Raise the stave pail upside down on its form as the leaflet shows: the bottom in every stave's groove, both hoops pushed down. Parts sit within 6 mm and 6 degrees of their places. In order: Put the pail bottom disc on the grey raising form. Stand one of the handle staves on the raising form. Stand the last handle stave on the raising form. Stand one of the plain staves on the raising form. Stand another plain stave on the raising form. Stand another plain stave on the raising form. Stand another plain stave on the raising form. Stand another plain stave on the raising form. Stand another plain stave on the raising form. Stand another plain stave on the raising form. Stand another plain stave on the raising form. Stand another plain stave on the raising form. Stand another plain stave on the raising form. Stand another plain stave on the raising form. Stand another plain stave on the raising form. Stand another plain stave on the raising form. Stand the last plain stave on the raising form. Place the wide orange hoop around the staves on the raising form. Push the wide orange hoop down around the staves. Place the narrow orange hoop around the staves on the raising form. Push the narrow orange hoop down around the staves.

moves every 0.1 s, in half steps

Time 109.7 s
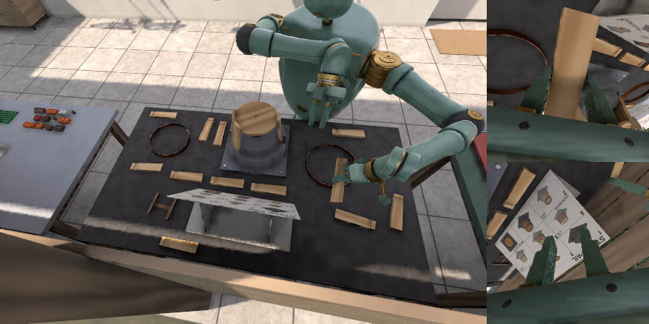C558 R552653378480576438568466435030e498614446 L569683345459588525409462487040e654643366

R537502485475526470500 L425450558519496513500
R526506484475524470500 L427450557519494513500
R513508485479520474500 L441458549516496510500
R507506490487514482500 L459468536510498507500
R502504495493508490500 L478482519
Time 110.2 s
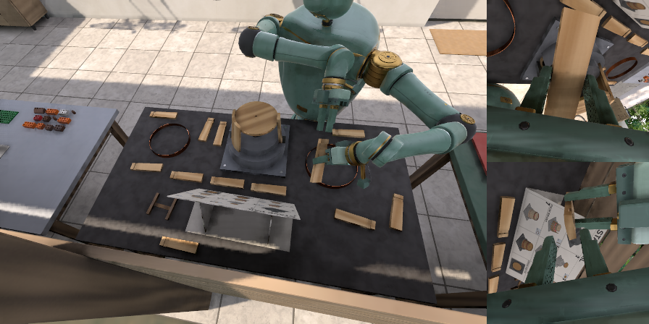C558 R557654374484569429544441433030e500616444 L553672357451580535413456478040e646643363

L491492509
hold
hold
hold
R496506491
R494514483501498502500
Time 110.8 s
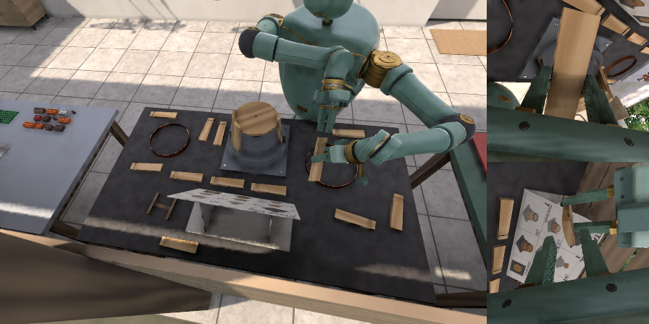C558 R557655374484568429544440433030e500617444 L553672358451580535413456478040e646643362

R495518480
R496516482
R499510487498500501500
R499508494
hold
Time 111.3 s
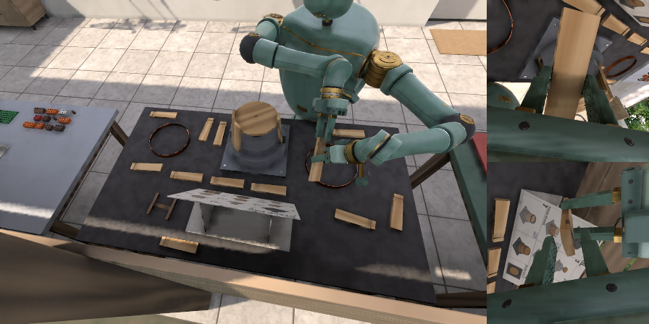C558 R556659369484568429545441433030e501620443 L553672357451580535413456478040e646643362

hold
R500498500
R500498500500500500470
hold
hold
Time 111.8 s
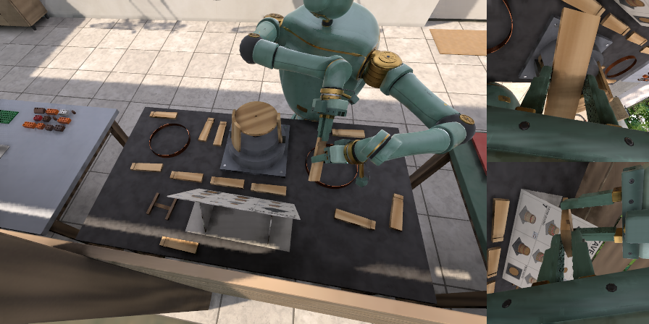C558 R556659369483568429545441433011e501621442 L553672357451580535413456478040e646643362

hold
hold
hold
L501498502500500500517
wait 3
L505492498
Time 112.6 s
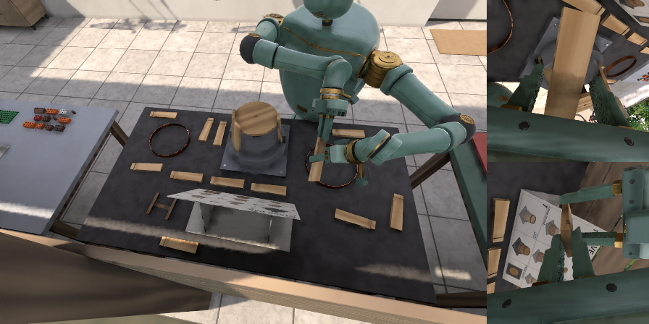C558 R556659369484568429545441433011e501621442 L553671357451580535413456478057e646643362

L514478492
R494500507500504496500e494504501 L521472488499502503500
R484504518502512490500e481502506 L525476488498502505500
R479508527504522480500e479500507 L535486486496504506500
R480508529506534469500e483492510 L556500483493506508500e551500525
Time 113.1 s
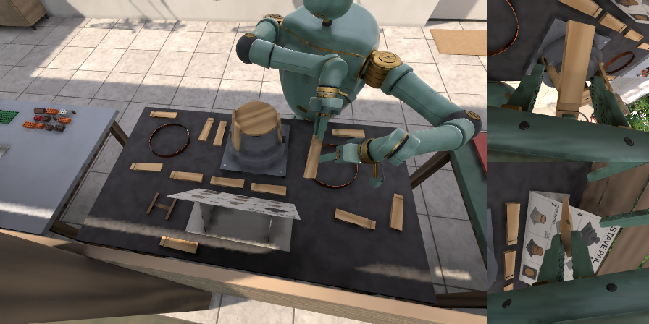C558 R552661373483572432529438427011e498621443 L560667354449579534414452481057e650642364

R479504527506540464500 L570512479491504509500
R481502531506542464500 L574520480491502504500
R480506533508542465500 L573530482491500500500
R478504530508542465500 L571534481490500498500
R478504530508544465500 L571538481489502496500
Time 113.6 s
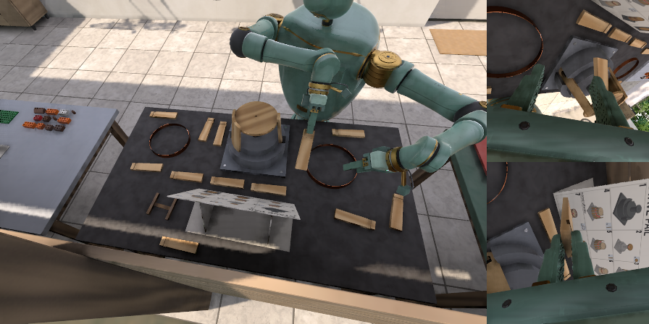C558 R546662381485581443477441422011e492617447 L580674348447581527415449487057e666643374

R479504531509546467500 L571538481489502494500
R481504531508546470500 L569540482488502492500
R478504530508546470500 L569544482487502491500
R480504529511546471500 L567546483489502490500
R479506527511548471500 L567546483488504488500
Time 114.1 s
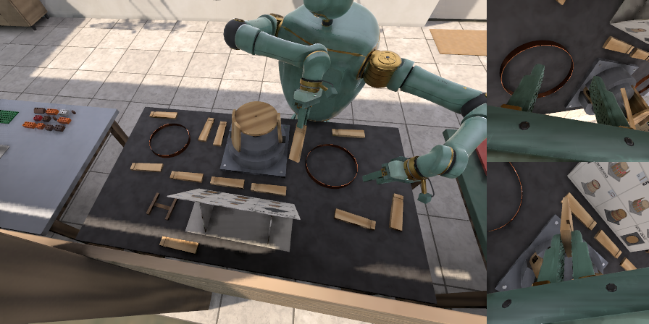C558 R541663388487589456435459436011e487612452 L597685343453586520412454494057e675643383

R479508527510548474500 L567546483488506488500
R478508525511548475500e479496516 L567550483488506488500
R478508523511548475500 L565552484487506486500
R479510522511548475500 L564552482488508483500
R479512521512550477500 L564552482488510483500e509504511
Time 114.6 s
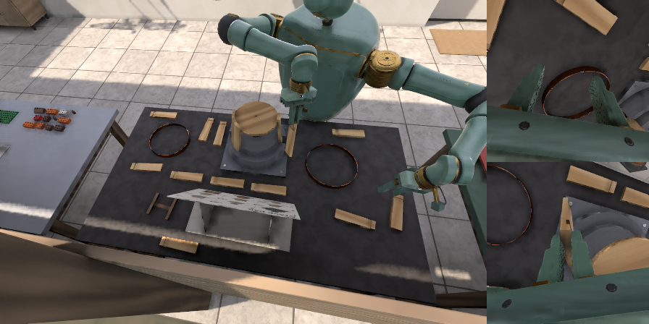C558 R535666395494595471404486474011e482610456 L617700338467594512406466505057e679642388

R480512520512550479500 L562554483488512483500
R480514518515550480500 L561556483487514482500
R481514515515550480500 L559558484486516480500
R481516515514550483500 L557558485486518478500
R481516515515552484500 L553558487487522477500
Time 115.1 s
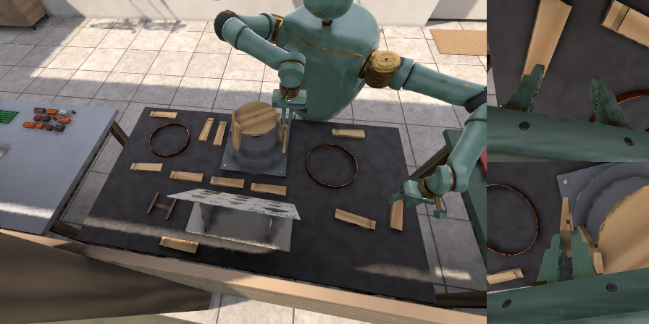C558 R530671399501599485402504522011e479609460 L634716334486599504404485523057e680642389

R482516515515550484500 L543552489489524476500
R483518512513546485500 L529540491491522480500
R483518512512538488500 L515528495493516485500
R487514510508522494500 L508518499496508491500
R493510508504510498500 L504510500
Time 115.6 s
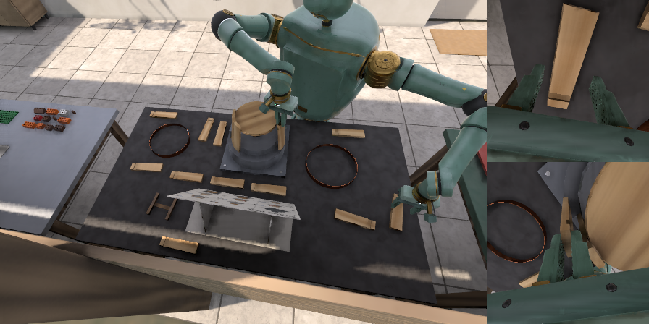C558 R525676402508600494416510553011e477610462 L639725332500600500407500538057e678643387

hold
hold
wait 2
R493504503 L498512501
R485508507501502502500 L498524501
R484510509 L500530500
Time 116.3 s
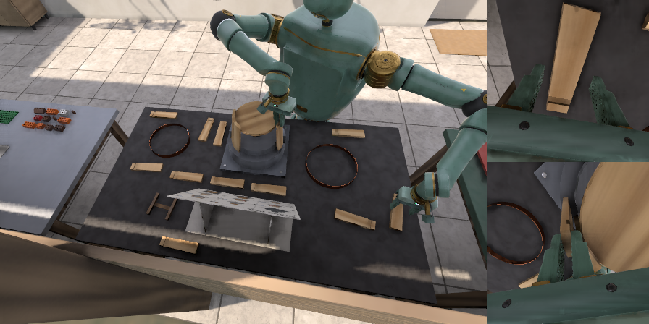C558 R524677403507600494416509554011e475610463 L639728332500600500407500538057e678644386

R488506508 L501530502
R493504508500498500500 L501528502
R493502508499498498500 L501522502
R494502505498500496500 L500514500
R497500503498500496500 L500508500
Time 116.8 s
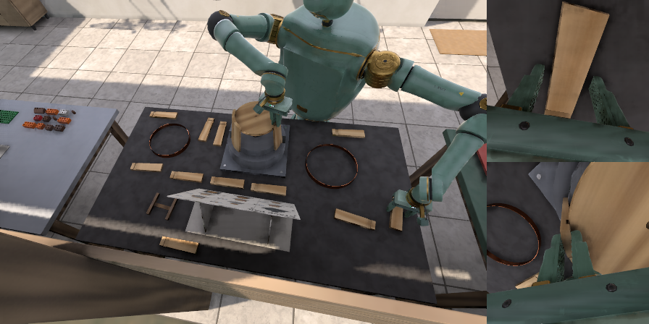C558 R521679404509599494416511554011e472611465 L639735332500600500407500538057e676645384

R499500503
hold
hold
R499500503500500500515 L501500502500500500473
R499500503500500500512
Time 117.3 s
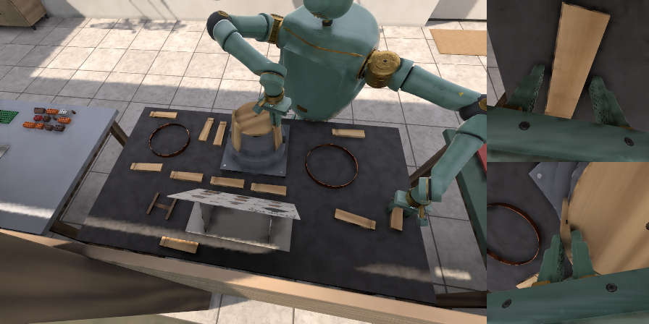C558 R521679405509599494416511554019e472612465 L639735332500600500407500538052e676645384

L500498500
hold
R501490502 L498490501
R499476503 L499476503
R498468501498498501507 L495458502502496505500
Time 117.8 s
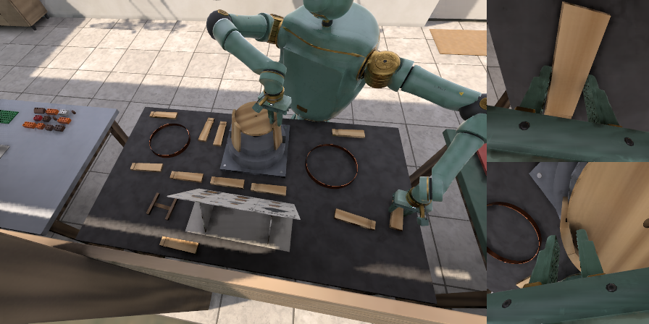C558 R521677405509599494416511554023e472611466 L639733332500600500407500538040e676645384

R501468497495496504500 L487444506508492514500
R511468491492494506500 L471438509513486525500
R525464478486492508500 L453436513520478535500
R539466469483492510500 L433438517526474539500
R547474463483492510500 L420440521528474538500
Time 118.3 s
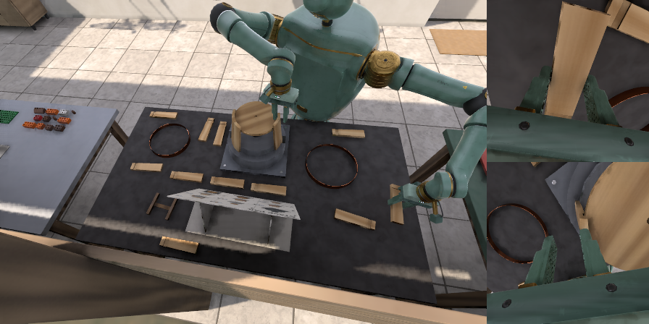C558 R526667400504599484413511548030e477605465 L629717335475596512406473521040e678642387

R550482460483492506500 L410446523529476535500
R549488458482494504500 L404454526530476532500
R549492458481496502500 L400460530532476532500
R551494457481498502500 L401466529532478527500
R551498457480500500500 L400470530531480525500
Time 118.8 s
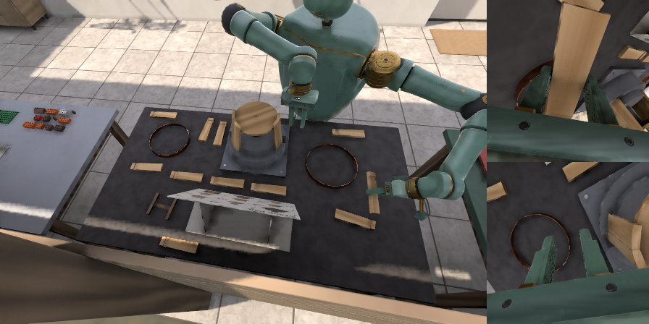C558 R539664389501595469410514542030e488603457 L603705342445579528417446488040e675644383

R550504455478500499500 L398474531531480525500
R545512453477500497500 L399476533534480522500
R538516454476502496500 L399480535536480521500
R529520458475504494500 L401480534537480518500e472510471
R521524464477506493500 L401480534539480518500e464510470
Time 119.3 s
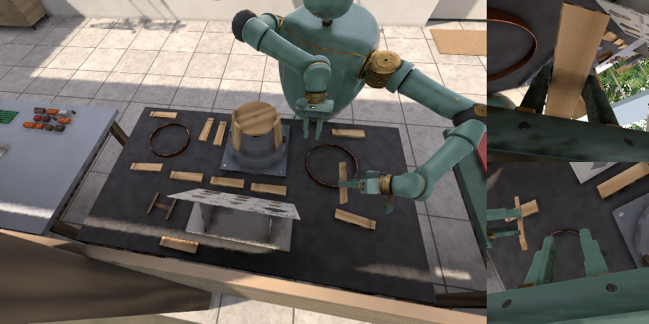C558 R551668376502587450411525539030e495606451 L576699350425555537434440456040e668647376

R514524472481506493500 L402476531539480518500
R505520478486506493500 L406478530540482515500
R502516486491504495500 L421478525532486512500
R501510493494502496500 L445482519519490507500
R501504497 L470490511
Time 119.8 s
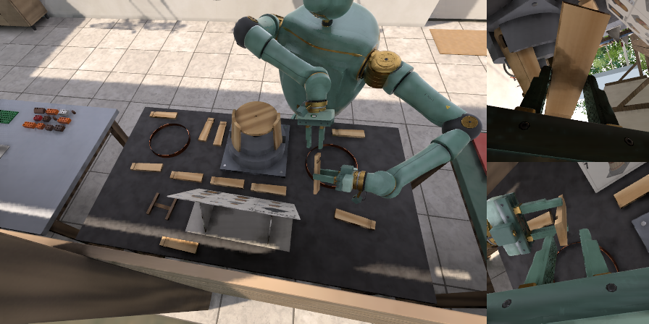C558 R553673371504581441415533540030e496610449 L554693357415534539448450431040e660651370

L489496505
R500500500498500501500 L497498503
hold
hold
R501508493
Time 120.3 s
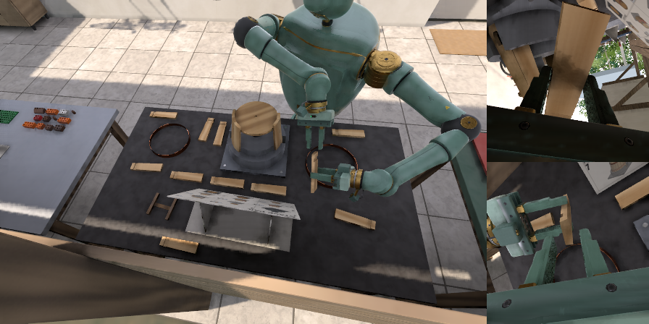C558 R553673371504580440415534539030e496610449 L552693357414534539449450430040e659651370

R502516484499502498500
R501520482
R502518486
R502512490498500501500
R501508493
